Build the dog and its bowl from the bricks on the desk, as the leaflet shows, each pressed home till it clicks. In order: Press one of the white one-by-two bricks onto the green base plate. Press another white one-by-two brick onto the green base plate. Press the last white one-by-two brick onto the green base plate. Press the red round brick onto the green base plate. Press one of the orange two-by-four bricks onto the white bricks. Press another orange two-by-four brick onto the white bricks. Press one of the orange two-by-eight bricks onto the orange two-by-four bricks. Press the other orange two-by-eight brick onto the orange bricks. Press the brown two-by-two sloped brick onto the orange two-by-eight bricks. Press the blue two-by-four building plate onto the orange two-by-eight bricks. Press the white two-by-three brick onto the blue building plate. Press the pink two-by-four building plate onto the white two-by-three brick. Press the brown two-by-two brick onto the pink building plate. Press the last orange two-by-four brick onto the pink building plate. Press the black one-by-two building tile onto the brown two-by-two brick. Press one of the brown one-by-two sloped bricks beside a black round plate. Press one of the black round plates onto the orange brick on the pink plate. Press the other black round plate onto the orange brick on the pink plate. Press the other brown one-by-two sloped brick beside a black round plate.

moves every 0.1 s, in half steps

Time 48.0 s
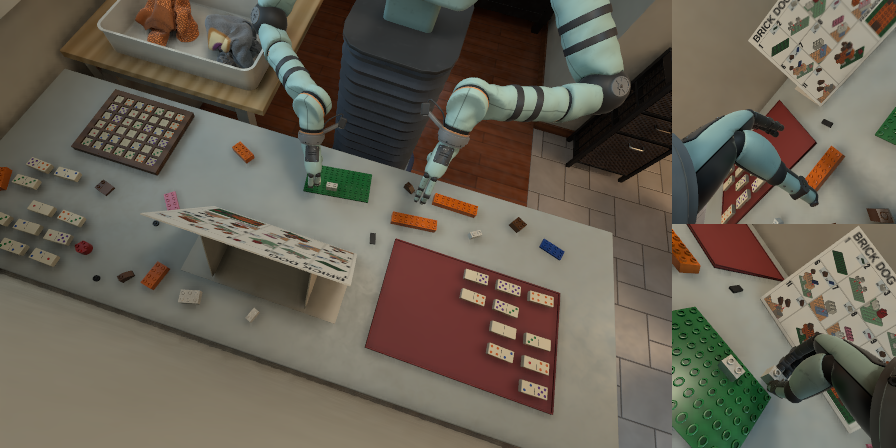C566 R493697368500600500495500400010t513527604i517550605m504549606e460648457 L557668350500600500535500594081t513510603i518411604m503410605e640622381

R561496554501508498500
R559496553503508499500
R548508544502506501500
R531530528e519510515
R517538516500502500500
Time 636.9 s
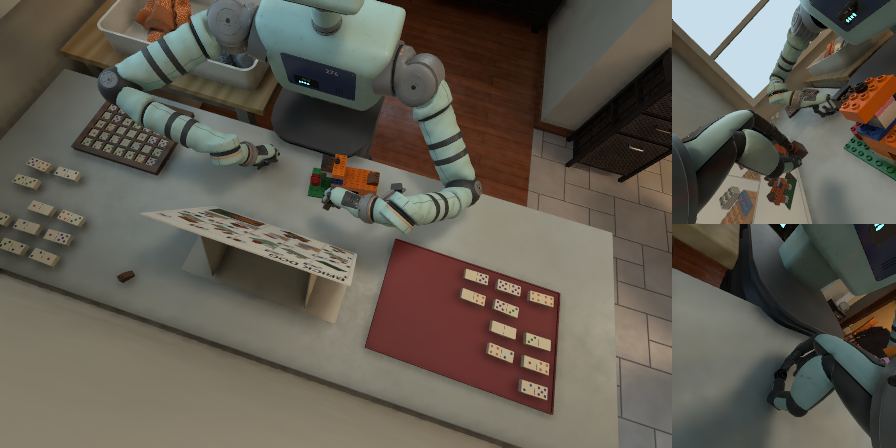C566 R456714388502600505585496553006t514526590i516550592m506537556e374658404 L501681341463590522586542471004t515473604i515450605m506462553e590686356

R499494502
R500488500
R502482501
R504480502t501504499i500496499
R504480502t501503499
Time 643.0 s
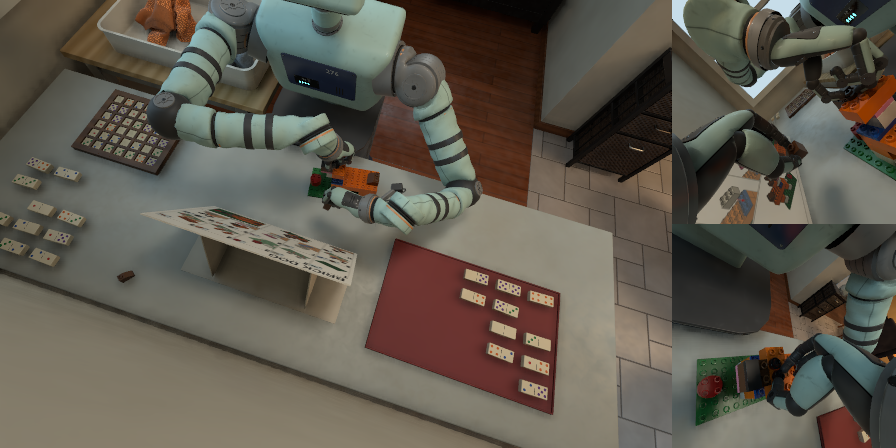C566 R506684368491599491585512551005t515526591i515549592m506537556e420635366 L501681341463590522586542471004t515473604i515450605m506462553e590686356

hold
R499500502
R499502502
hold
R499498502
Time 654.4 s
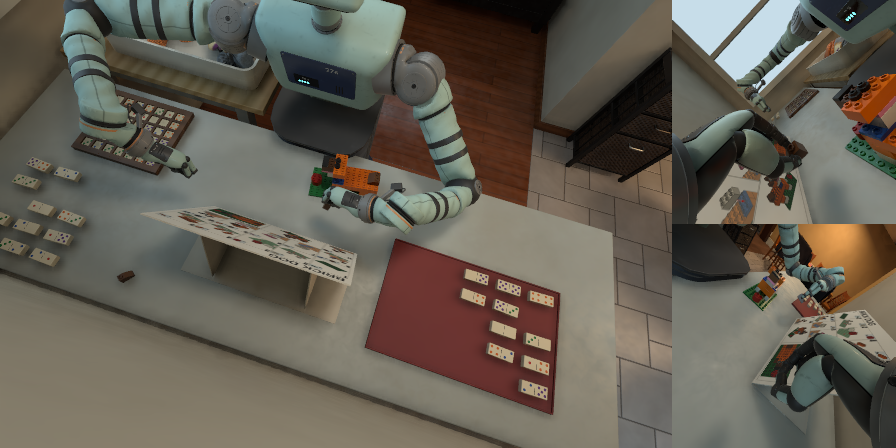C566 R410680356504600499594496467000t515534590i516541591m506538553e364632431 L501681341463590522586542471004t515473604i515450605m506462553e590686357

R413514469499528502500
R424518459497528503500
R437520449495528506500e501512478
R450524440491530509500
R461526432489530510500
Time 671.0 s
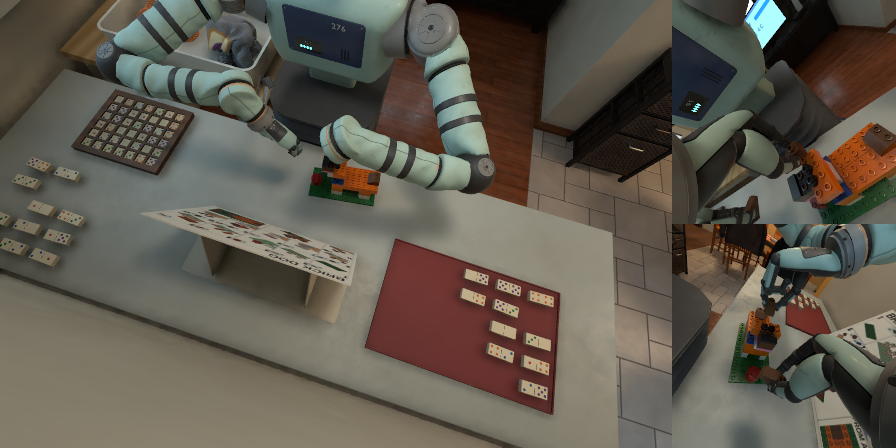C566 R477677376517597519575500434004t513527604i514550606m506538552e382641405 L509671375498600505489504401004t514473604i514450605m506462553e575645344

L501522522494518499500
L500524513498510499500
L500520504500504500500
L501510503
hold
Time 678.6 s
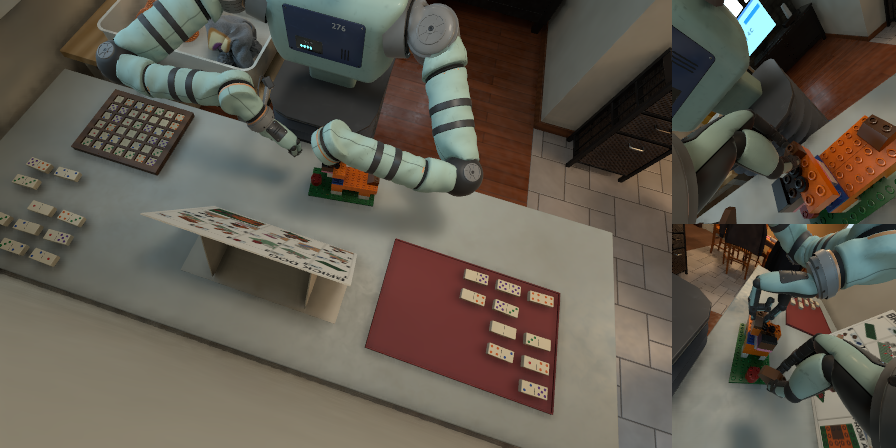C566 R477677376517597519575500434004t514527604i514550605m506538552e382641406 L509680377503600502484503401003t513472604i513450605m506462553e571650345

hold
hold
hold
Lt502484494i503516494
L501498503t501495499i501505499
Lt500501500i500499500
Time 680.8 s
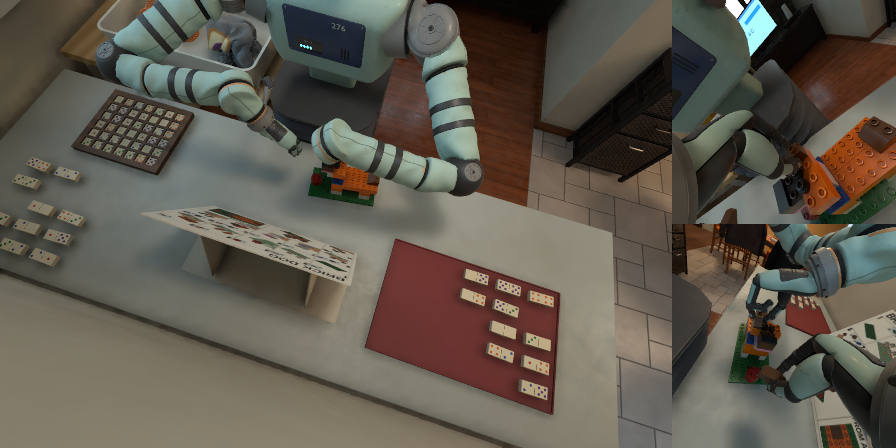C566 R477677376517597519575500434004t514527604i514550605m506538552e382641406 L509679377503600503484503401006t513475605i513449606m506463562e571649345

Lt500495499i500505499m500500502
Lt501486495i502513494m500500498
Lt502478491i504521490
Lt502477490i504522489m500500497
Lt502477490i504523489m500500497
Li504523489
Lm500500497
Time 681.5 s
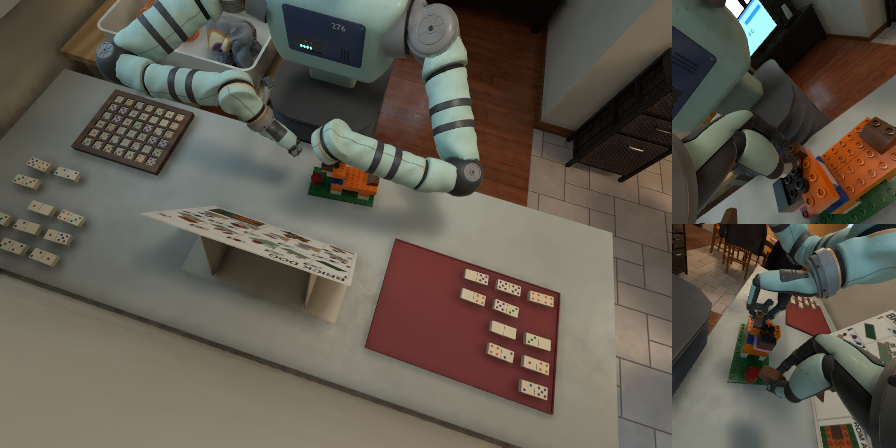C566 R477677376517597519575500434004t514527604i514550605m506538552e382641406 L509679377503600503484503401003t513472604i514450605m506463558e571649345

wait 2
Lm500500498
hold
L501498503
L501500503m500500498
hold
L499500502
L499502502499500497500
hold
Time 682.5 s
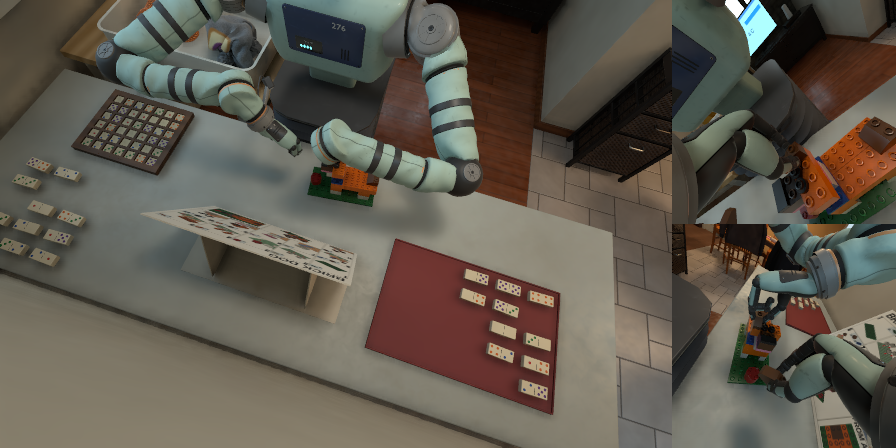C566 R477677376517597519575500434004t514527604i514550605m506538552e382641406 L509679377504600502484503401003t513472604i513451605m506463553e571649345

L499504502
hold
L502504501
L502506501
hold
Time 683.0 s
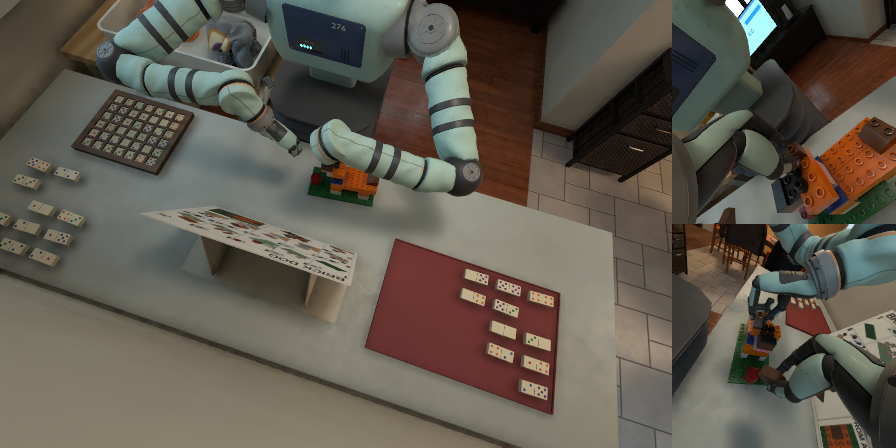C566 R477677376517597519575500434004t514527604i514550605m506538552e382641406 L509680377504600502484503401003t513472604i513451605m506463553e571649345

L501508503
hold
L502508501501500498500
L500510500
hold
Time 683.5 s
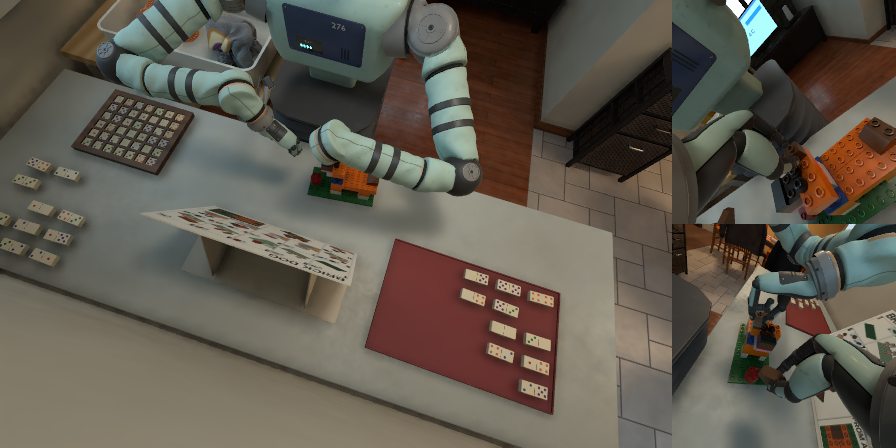C566 R477677376517597519575500434004t514527604i514550605m506538552e382641406 L509680377505600503484503401003t513472604i513450605m506463553e570649345

hold
L502506501t501484494i503517493m500499499
L502502501t501495499i501505499m500500499
L502500501t500501500i500499500m500501500
L499498502t500501500i500499500m500501501
Lt500502500i500499500
L501498503t500502500i500498500
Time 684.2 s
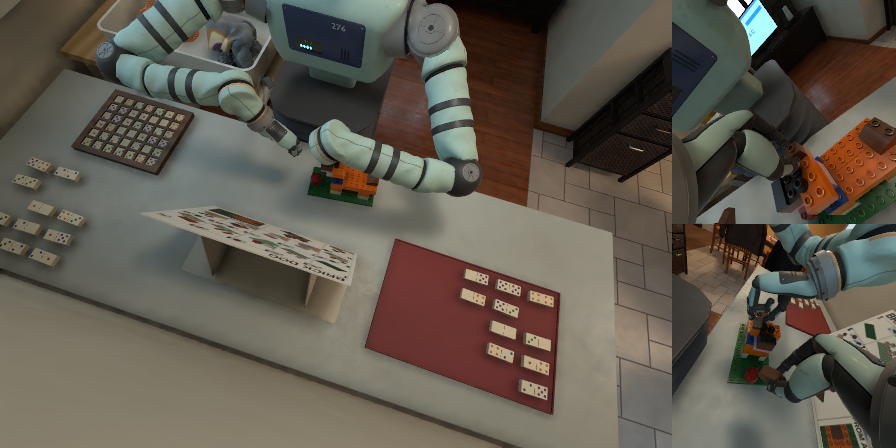C566 R477677376517597519575500434004t514527604i514550605m506538552e382641406 L509680377505600503484504401007t513475604i513447606m506463554e570649345

L501496503t500502500
Lt500502500
L502492501
L502488501i500499500m500500502
L499484502m500500505
L499482502
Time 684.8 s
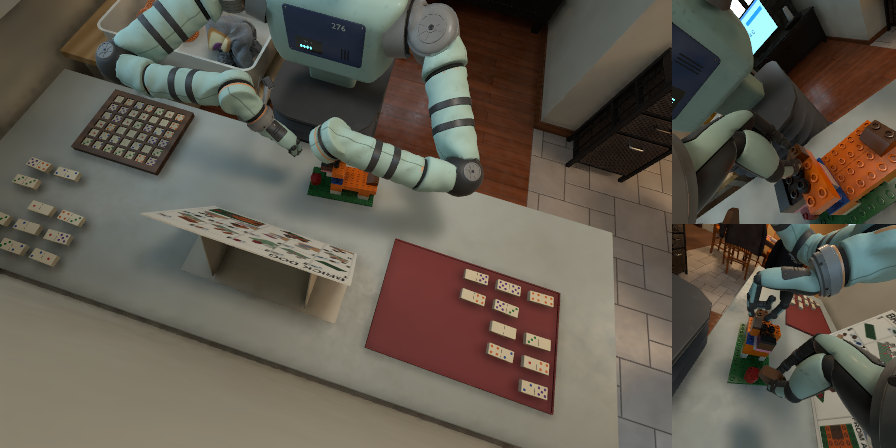C566 R477677376517597519575500434004t514527604i514550605m506538552e382641406 L509678377505600503484504401009t513476604i513446605m506464556e570647344

L501478503t500500501
L501478503m499500502
L501484503
Lm500500502
L502498501m500500502
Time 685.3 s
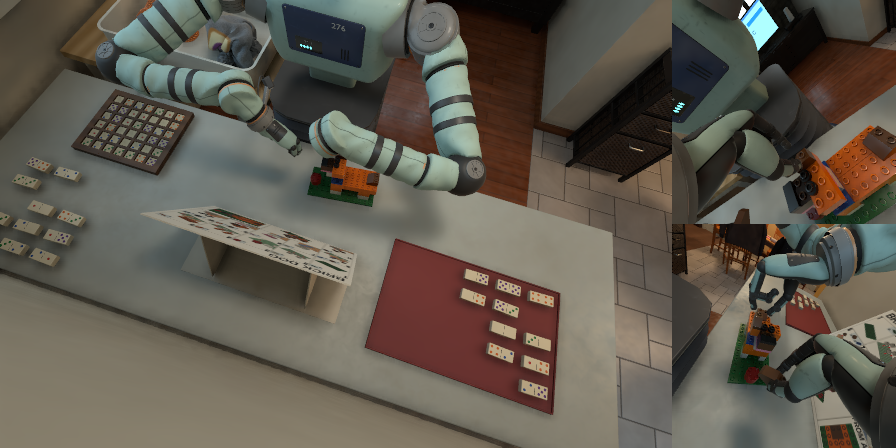C566 R477677376517597519575500434004t514527604i514550605m506538552e382641406 L509674378505600503484503401009t513476605i513445606m505464560e570644343

Lm500500502
Lm500500502
L503494499500496500500
R501496503 L509488495500490500500
L519480487501484498500
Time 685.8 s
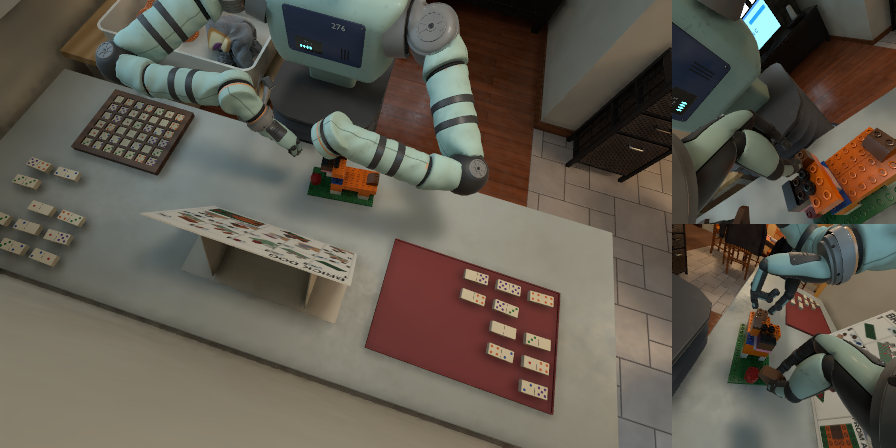C566 R477677376517597519575500434004t514527604i514550605m506538552e382641406 L510673377505600503488503401009t513476605i513445606m505464562e572644343

R501496503 L524476480502476496500
R502494501498496499500 L525480479502472496500
R502494501498492499500 L523488480502470495500e542496515
R502494501496484498500 L518496480502468495500
R503494499495476498500 L515500481502468496500
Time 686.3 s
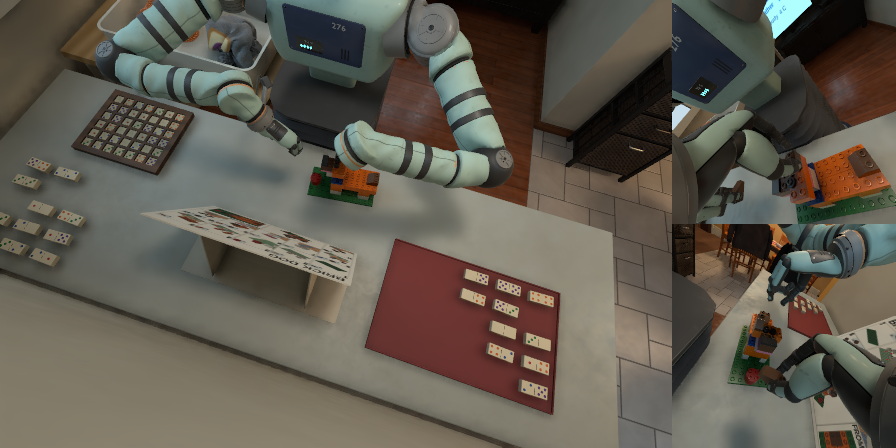C566 R477676376517597518580498440004t514527604i514550605m506538552e382640405 L516669371507600507514506401009t513476605i513445606m505464562e584640346

R503492497493472497500 L514500480502470496500
R503492497493470497500 L515500481502470496500
R503492499493470497500 L515500481502470496500
R503492499493470497500 L515500482502470496500
R503492499495470496500 L515500482502470496500
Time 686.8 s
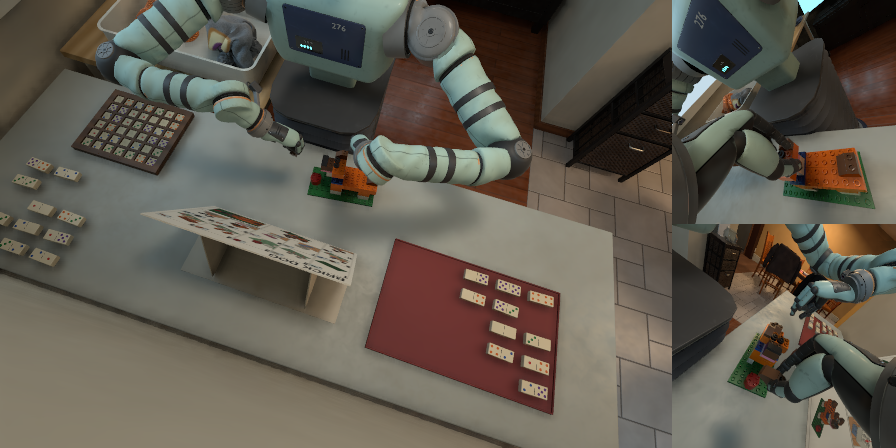C566 R478675375515598516593492465004t514527604i514550605m506538552e383640404 L520670365508599511543507410009t513476605i513445606m505464562e594639351

R503492499495470496500 L515502481502470495500
R503492497493472497500 L514502480502470495500
R503492497493472497500 L514500480502470496500
R503492499493470497500 L515500481502468496500
R500492500493470497500 L515500482502468496500
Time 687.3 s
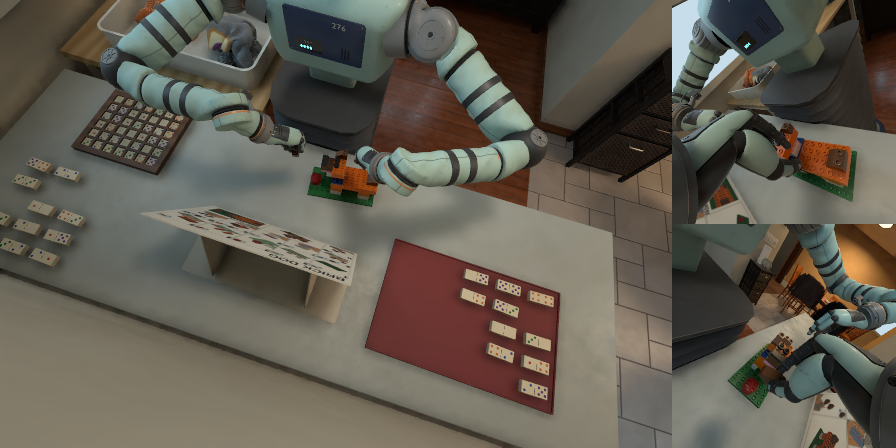C566 R479673374514598514599487493004t514527604i514550605m506538552e386641401 L524671359508598516568506427009t513476605i513445606m505464562e602637357

R502492501493470497500 L513500482502470496500
R503492499493470497500 L513500482502470496500
R503492497493470497500 L514500480502470496500
R505492498493470497500 L513502482502470496500
R511492496495470498500 L510506483502470496500
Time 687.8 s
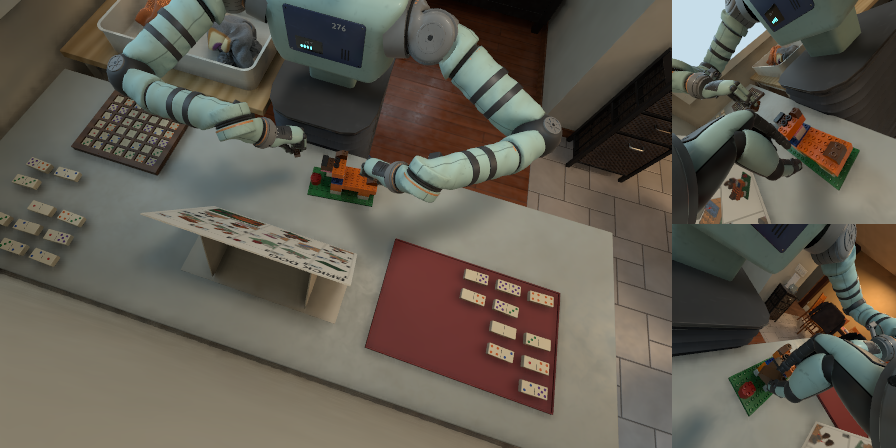C566 R479672373513598512597485520004t514527604i514550605m506538552e390642396 L527671354506598520585505447009t513476605i513445606m505464562e609634362

R516494494495472498500 L507510484502470496500
R520496496493472497500 L505512485502468496500
R521494497491470496500 L503512484502468496500
R520494496493470497500 L502512486502470496500e508508512
R520494496493470497500 L502512486502470496500
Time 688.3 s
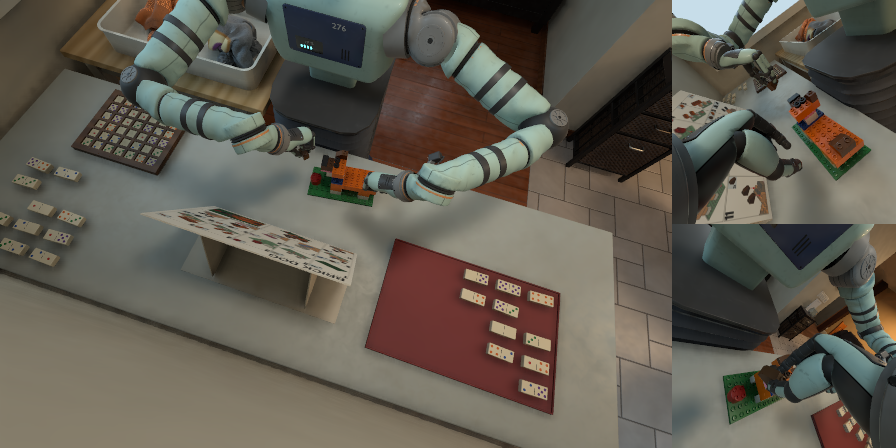C566 R485671370513599509585484550004t514527604i514550605m506538552e399642389 L529676348503597524597503477009t513476605i513445606m505464562e612634366

R520494494493470497500 L502512486502472496500
R519494493493470497500 L501512487502474496500
R519494493493472497500 L502508492500480496500
R520494496493472497500 L502504496499488497500
R520494496491470496500 L500500500500494500500
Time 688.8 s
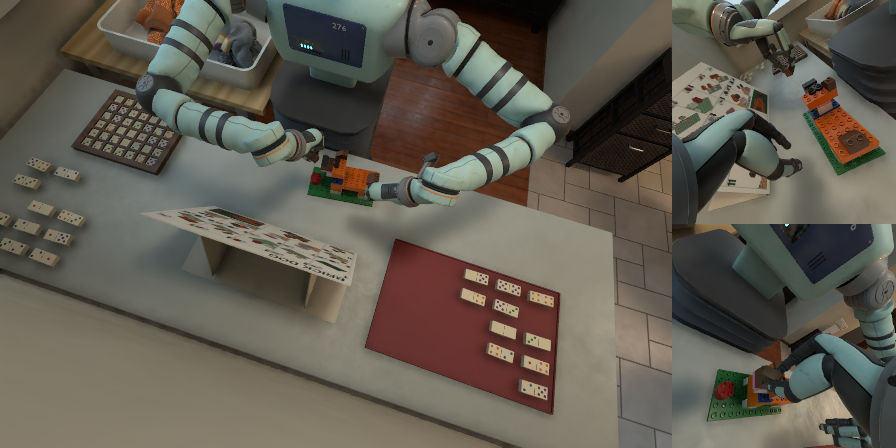C566 R491670368514599507567485573004t514527604i514550605m506538552e409640382 L530679345501597526600500498009t513476605i513445606m505464562e614634369

R519494493491470496500
R519496493493470497500
R520496494493470497500
R521496497493470497500
R523498497493472497500
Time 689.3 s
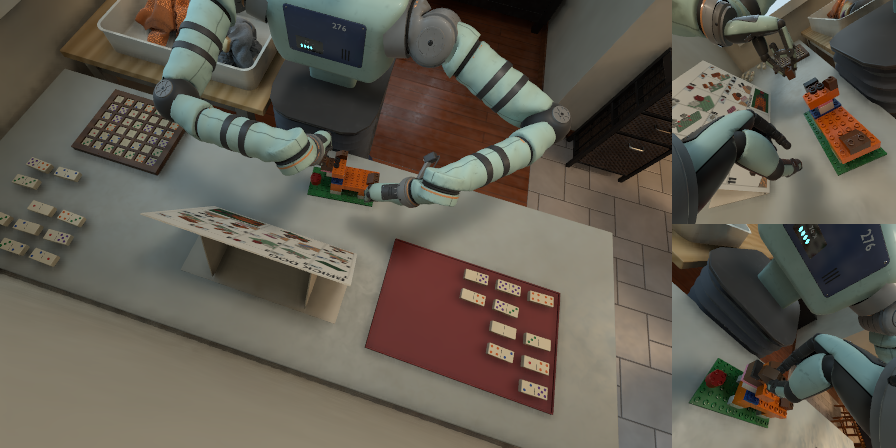C566 R497670366516599505542489590004t514527604i514550605m506538552e420637377 L530679345501597526600500499009t513476605i513445606m505464562e614634369

R534502498491472496500
R542510499491470496500
R539518500493474497500
R531522503495480498500
R518522504
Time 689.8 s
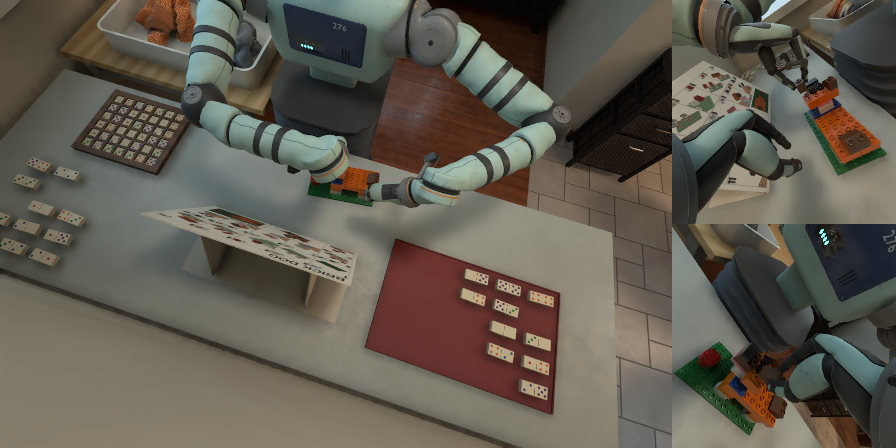C566 R507674365518598503518493598004t514527604i514550605m506538552e435638375 L530679345500597526600500499009t513476605i513445606m505464562e614634369

R505518502498498499500
R498510504
hold
hold
hold
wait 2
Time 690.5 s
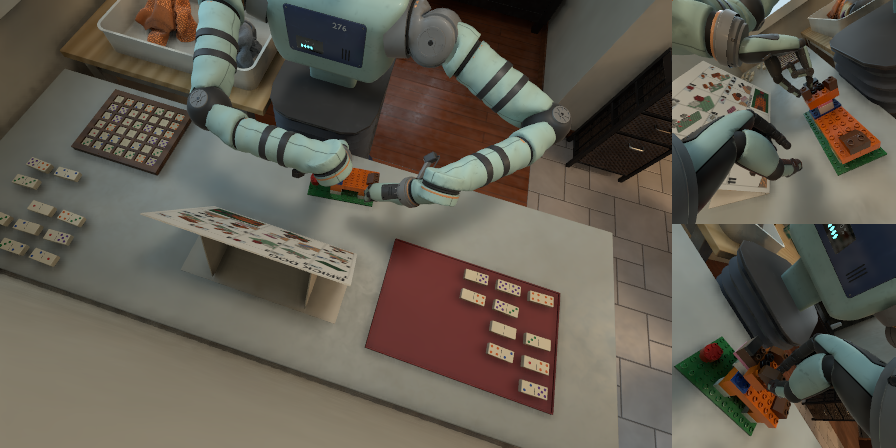C566 R508677365519598503517494598004t514527604i514549605m506538552e436640375 L530679345500597526600500499009t513476605i513445606m505464562e614634369

R499496502500498500500
R497496503 L497496503
hold
L498496504
L498496504
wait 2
R498498504498500499500
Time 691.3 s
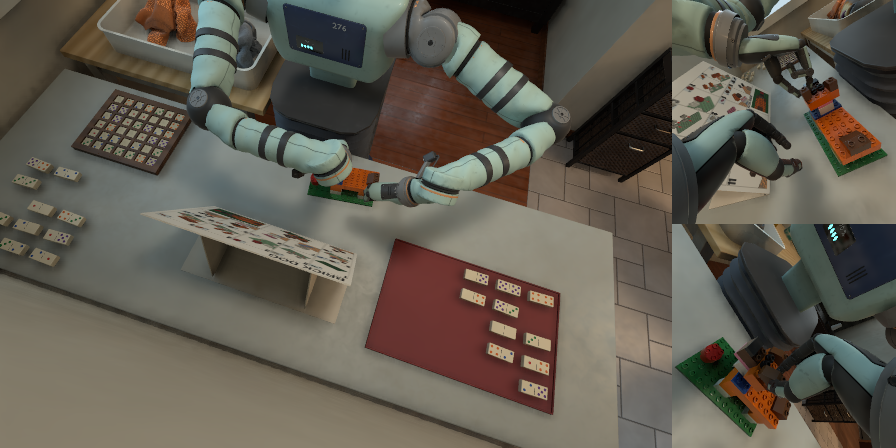C566 R508677365519598503516494598004t514527604i514549605m506538552e436639375 L529679345500597526600500499009t513476605i513445606m505464562e614634369

R498500505497500501500
R497500507496500500500
R497502507496500500500
hold
R498500504
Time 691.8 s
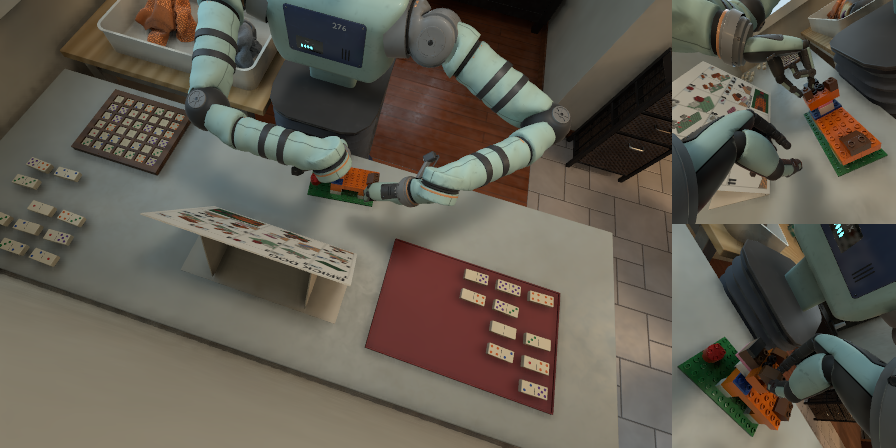C566 R507678366518598500517497599004t514527604i514549605m506538552e435640375 L529679345500597526600500499009t513476605i513445606m505464562e614634369

hold
hold
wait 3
Rt502521492i504477489
R499498502t501522491i504476488
Rt502523491i505476488
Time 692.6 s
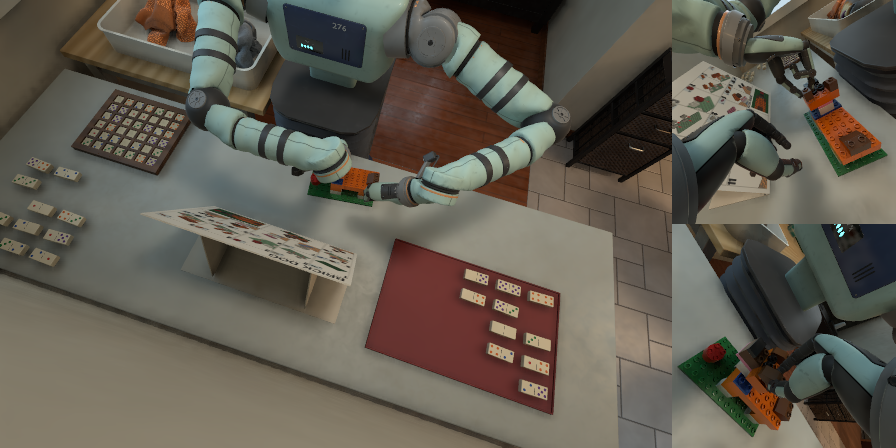C566 R507678366518598500516497599004t514527604i514549605m506538552e435640375 L529679345500597526600500499009t513476605i513445606m505464562e614634369

R499498502
R499500502
hold
R498500504498500499500
R498500504
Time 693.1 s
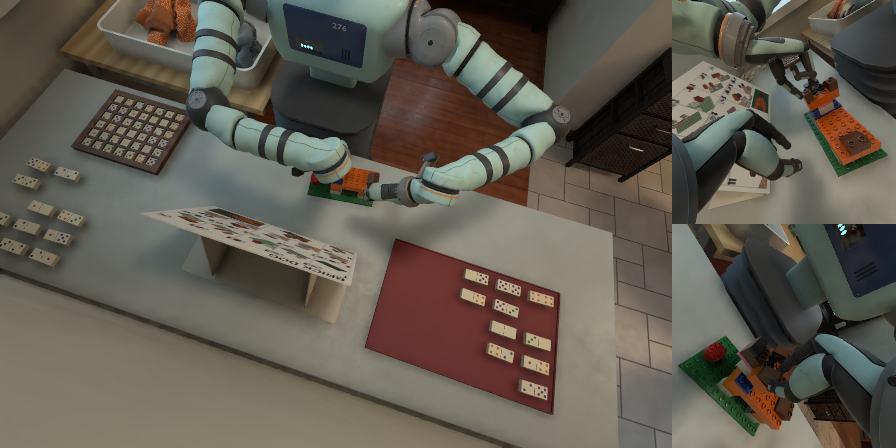C566 R507678366518598500516497599004t513527604i513549605m506538552e435641375 L529679345500597526600500499009t513476605i513445606m505464562e614634369

R499500502
R499500502
hold
R499502502
hold
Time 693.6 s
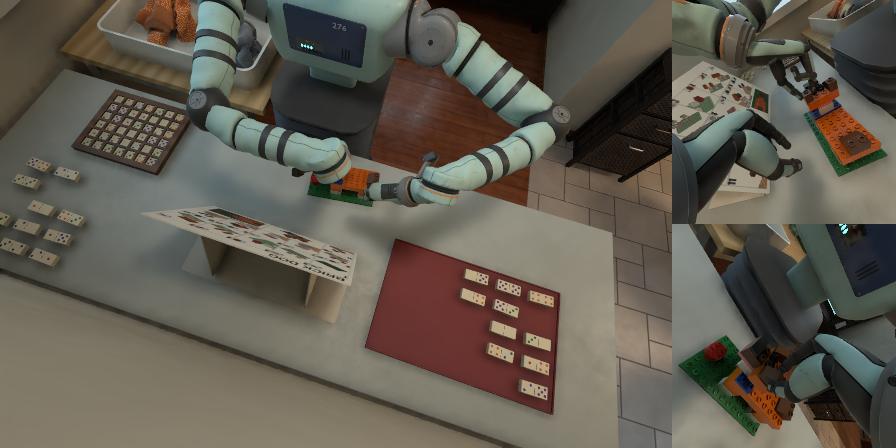C566 R508679365519598500517497599004t513527604i513549605m506538552e435641376 L529679345500597526600500499009t513476605i513445606m505464562e614634369

R498502504
R498502504
R499504502
hold
hold
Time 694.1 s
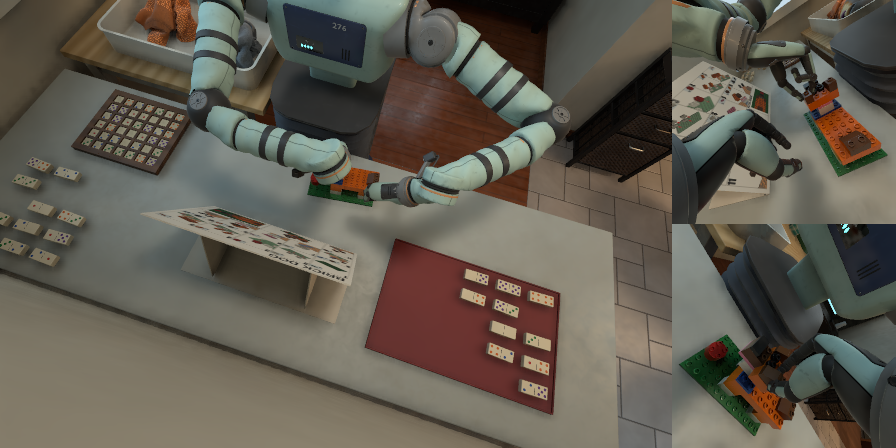C566 R508680365519598500516497599004t513527604i513549605m506538552e435642376 L529679345500597526600500499009t513476605i513445606m505464562e614634369

R498500504
hold
hold
hold
R498502504501500498500
R498502504499500497500
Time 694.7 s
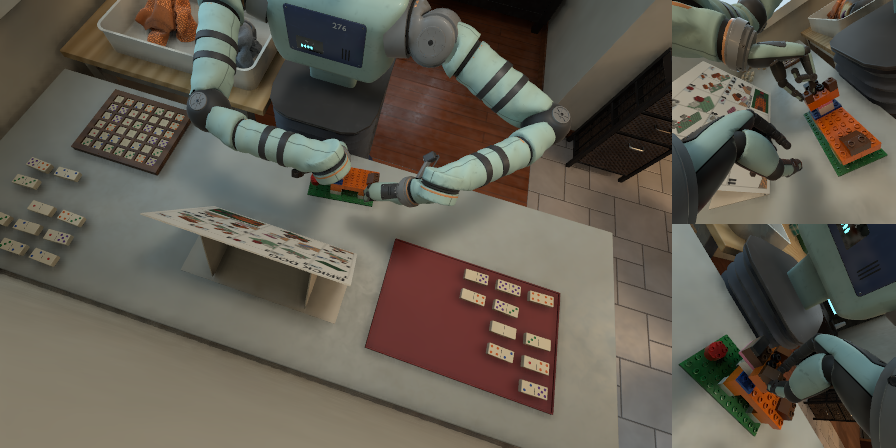C566 R508680365519598500517497599004t513527604i513548605m506538552e435642376 L529679345500597526600500499009t513476605i513445606m505464562e614634369

R498502504499500497500
R498504504500500496500
R498504504500500496500
R497504503500500496500
hold
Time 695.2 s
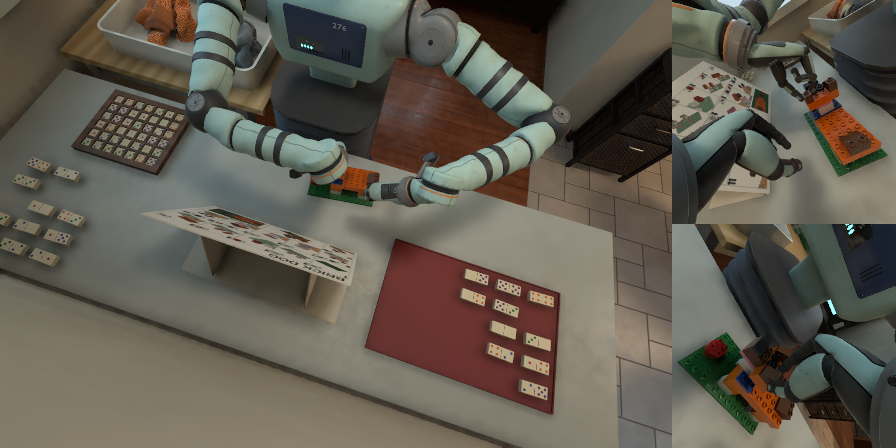C566 R507680365523597499516497599004t513527604i513548605m506538552e433643376 L529679345500597526600500499009t513476605i513445606m505464562e614634369

R498504504499500497500
R498506504499500497500
hold
R498506504
R498508504
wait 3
R498506504
R498504504
hold
R498502504
hold
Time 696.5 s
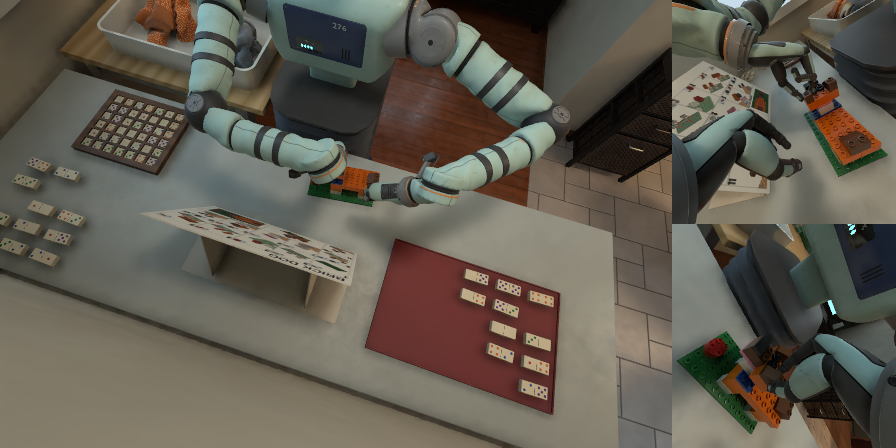C566 R507680366524597499516497599004t513527605i513548605m506538552e433644377 L529679345500597526600500499009t513476605i513445606m505464562e614634369

hold
R499496502
hold
Rt503525490i505477489
R498498504
Rt502521492i504480491
R498500504t501509497i502491497
R498502504t500499500i500500499
Rt500499500i500501500
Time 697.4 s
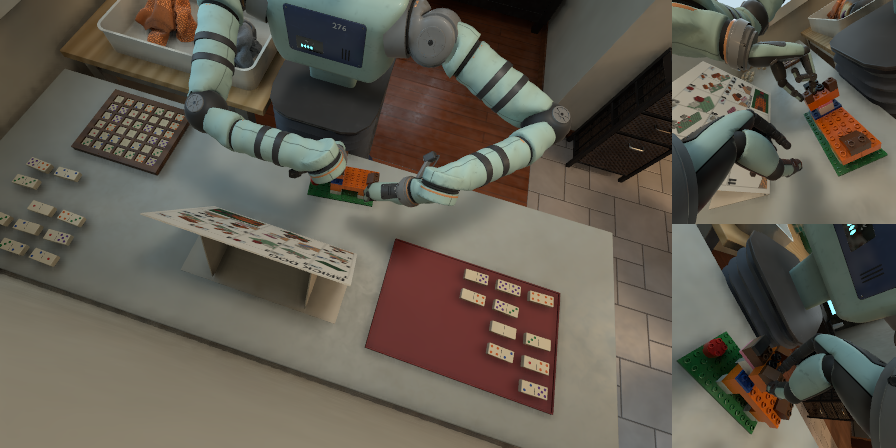C566 R507680366524597499516497599007t513525605i513550605m506538552e433644377 L529679345500597526600500499009t513476605i513445606m505464562e614634369

R497502501t500499500i499502500
Rt500499500i499502500
Rt501497500i500503500
Rt500497500
Rt500499500
Ri500502500
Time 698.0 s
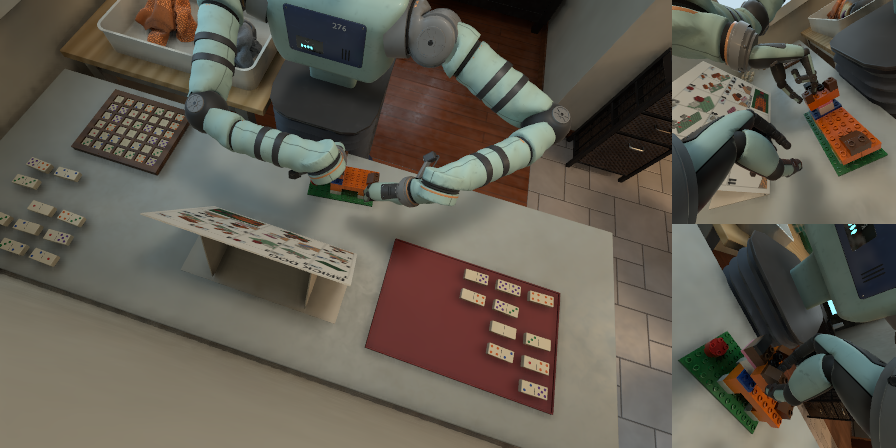C566 R507680365524597499516497599011t513522605i513552605m506538552e433644377 L529679345500597526600500499009t513476605i513445606m505464562e614634369

hold
hold
R498496504
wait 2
R499494502i500499500
R499492502
R499488502i499500500m500499502
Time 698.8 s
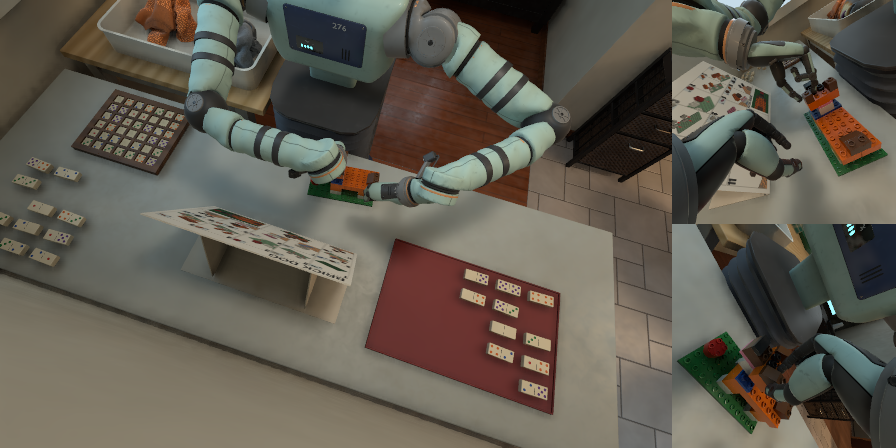C566 R507680365524597499516497599011t513522605i513553605m506538552e433644377 L529679345500597526600500499009t513476605i513445606m505464562e614634369

R499484502i500501500m500499505
R498480504t500501500m500499506
R498478504t499501500m500500503
R499478502m500498504
R499480502m500499503
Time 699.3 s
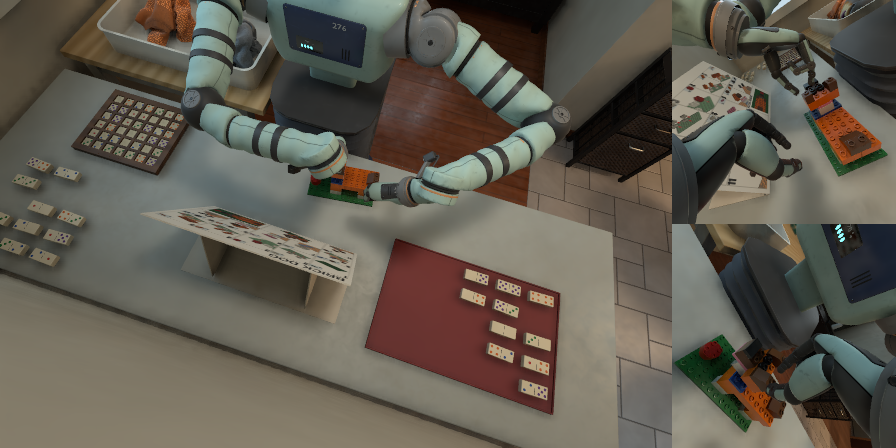C566 R507675365524597499516497599010t513523605i513555605m506536559e432641376 L529679345500597526600500499009t513476605i513445606m505464562e614634369

R498484504
R498488504m500500502
R499492502m500500502
hold
Rm499501501
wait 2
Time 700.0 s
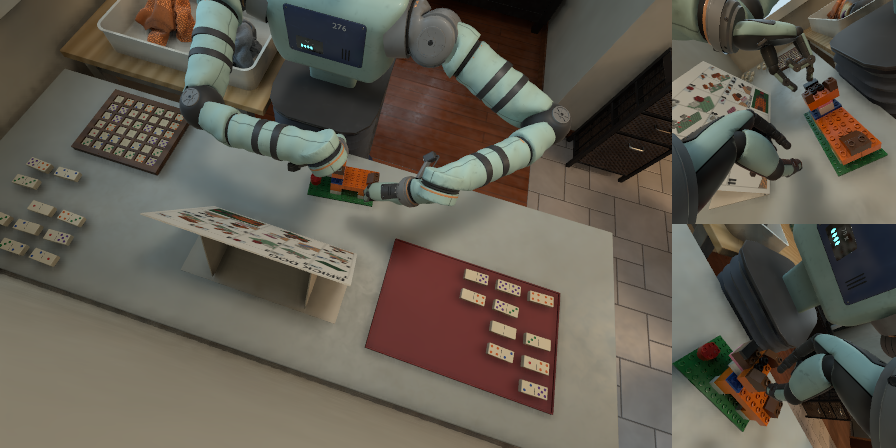C566 R507673365524597499516497599010t513523605i513555605m505536562e432639375 L529679345500597526600500499009t513476605i513445606m505464562e614634369

R498498505t500506500i500497501
R498498508501500503500
R497496512502500505500t500506500i500495500
R498496514501500507500t500505500i500493500
R497498516501500507500t500505500i500493500
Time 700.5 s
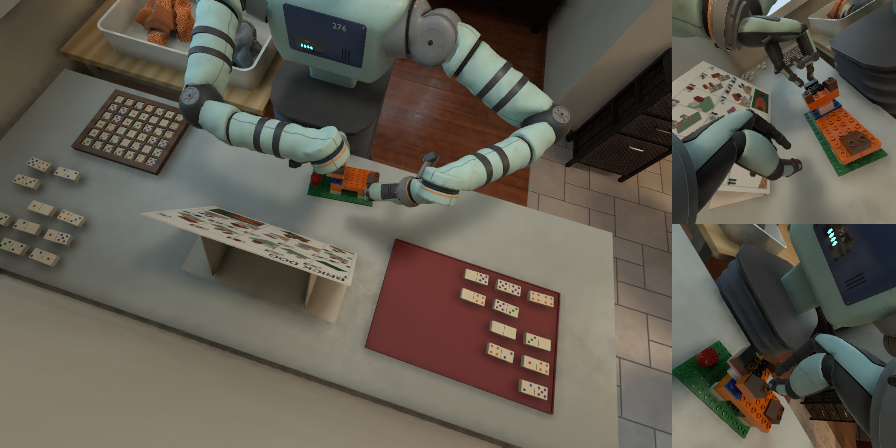C566 R507673368520598500517497599000t513530605i513549606m505536563e432638375 L529679345500597526600500499009t513476605i513445606m505464562e614634369

R497500516503500508500t500505500i501493500
R497502516503500508500t500506500i501494499
R498504514501500507500t500504499i501493498
R498506510499500506500t501509497i502490497m500500498
R498510508500500504500t501511496i502489496m501500497
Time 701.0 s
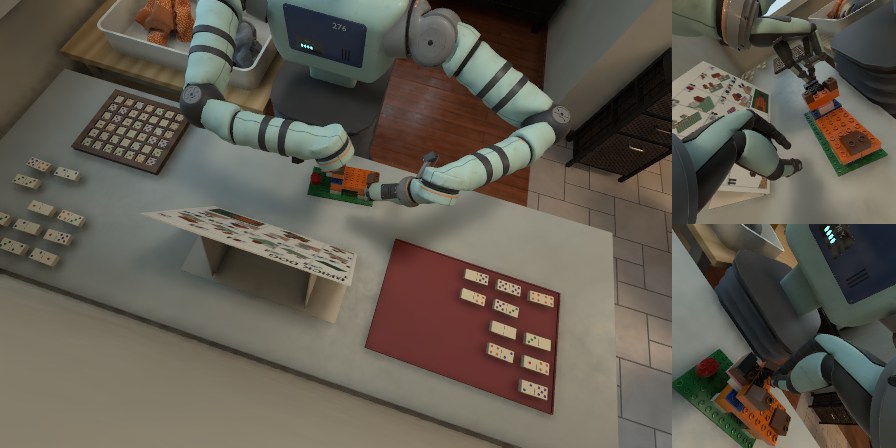C566 R506675371513599501517497599000t513535605i515543605m505537561e433637375 L529679345500597526600500499009t513476605i513445606m505464562e614634369

R498510508501500503500t502516493i503484493
R498510508501500503500m500500497
R498506505t502515494m500500497
R498502505t503517493i503483492
Rm500500497
